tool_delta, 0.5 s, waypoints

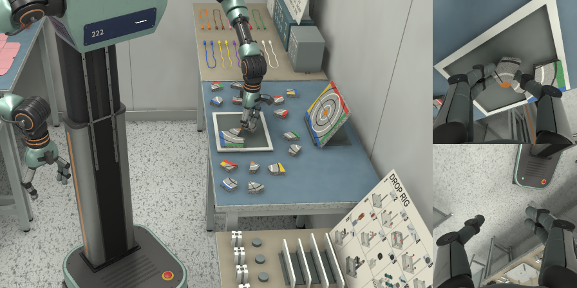R -421 946 1085, 2 100 1, 64 -2 77, 70, tips 0 -44 146, 12 43 147, -12 43 147. L 157 1060 1591, 0 100 2, -45 2 -89, 30, tips 0 24 145, 12 -23 146, -12 -23 146. Base. Camera 1111, 2 59 81, 100 -4 0

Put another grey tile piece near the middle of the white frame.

R500500500500500500501t500500500i500500500m500500500 L501501508500500500485t500491497i500508497m500508498 B500500500
